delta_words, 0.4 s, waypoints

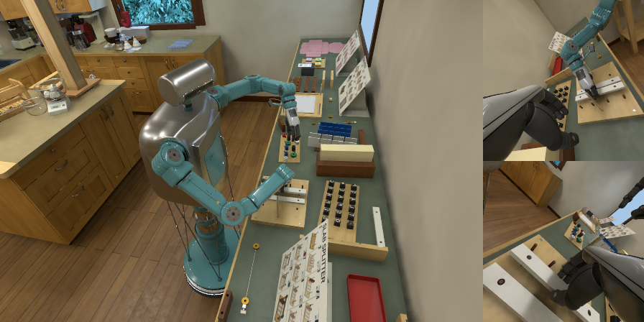R 113 978 966, -1 100 3, 24 -3 97, 22, tips 15 26 124, 21 63 125, 3 63 125. L 175 792 1134, 0 100 0, -27 0 96, 39, tips 15 -20 125, 21 -73 126, 4 -73 125. Base. Camera 1893, -6 63 77, 100 9 0

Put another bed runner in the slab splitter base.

R left 1 down 2 tipaway 0 close 14t502527491i499483494m500491496 L right 0 open 1t500500500i500500500m500500500 B500500500
